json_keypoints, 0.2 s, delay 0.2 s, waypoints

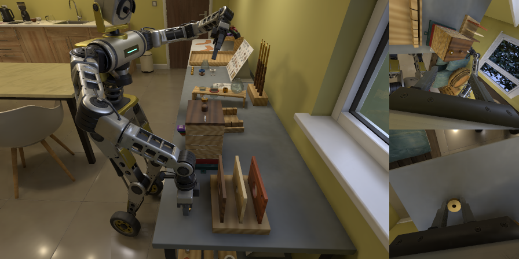R 495 -408 14, 0 0 -100, -27 96 0, 29. L 457 155 409, -3 -74 -68, 34 -64 69, 75. Base. Camera 662 -854 653, -24 80 -55, 96 29 0
{"right": {"points": [495.6, -408.4, 134.1, 502.0, -431.3, 14.0, 489.0, -384.5, 14.2]}, "left": {"points": [460.5, 243.1, 489.9, 472.8, 123.9, 441.7, 440.8, 185.4, 376.1]}, "base": [0.0, 0.0, 0.000]}

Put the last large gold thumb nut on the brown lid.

{"right": {"points": [496.6, -409.0, 134.2, 498.1, -417.5, 14.1, 492.9, -398.2, 14.3]}, "left": {"points": [460.0, 243.2, 490.1, 472.5, 123.9, 442.1, 440.8, 185.3, 376.3]}}
